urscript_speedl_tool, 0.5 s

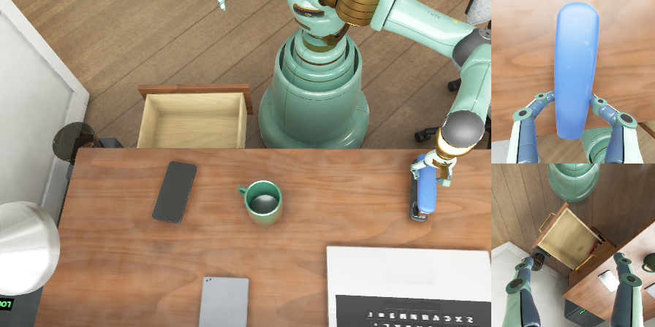R -145 605 669, 0 100 0, 67 0 -75, 83, tips 0 -50 96, 0 49 97. L 305 814 308, -8 98 -16, -98 -5 21, 28, tips 0 19 95, 0 -20 96. Camera 1202, -10 91 40, 99 10 0

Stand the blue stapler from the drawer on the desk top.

speedl(in_tool([0.000, 0.000, 0.000, 0.00, 0.00, 0.00]), a=5) # right
rq_move(0) # right
set_thumb([0.000, 0.000, 0.000]) # right
set_index([0.000, 0.000, 0.000]) # right
speedl(in_tool([-0.005, 0.000, 0.023, 0.00, 0.00, 0.00]), a=5) # left
rq_move(213) # left
set_thumb([0.000, 0.000, 0.000]) # left
set_index([0.000, 0.000, 0.000]) # left
